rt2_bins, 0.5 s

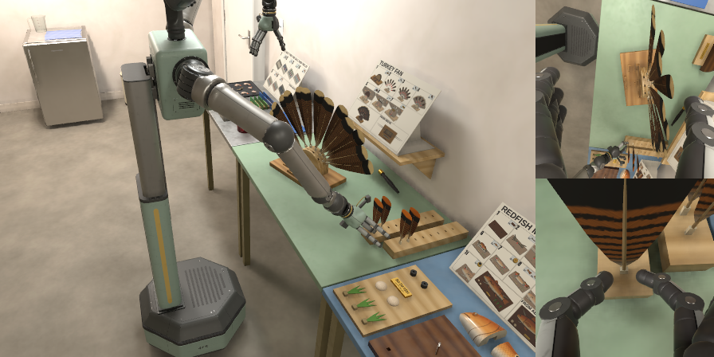R 660 -521 63, 74 -1 -67, 5 -100 7, 24, tips 0 -22 145, 23 103 129, 0 20 146, -23 101 131. L 479 199 563, 0 0 -100, 99 16 0, 126, tips 0 76 145, 23 -74 147, 0 -74 147, -23 -74 147. Base. Camera -143 -1616 1120, 27 79 -54, 95 -32 1

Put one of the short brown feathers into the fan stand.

0 135 129 122 128 128 128 209 128 129 128 128 128 128 128 127 128 128 128 128 128 128 128 128 128 128 0 128 128 128 128 128 128 128 128 128 128 128 128 128 128 128
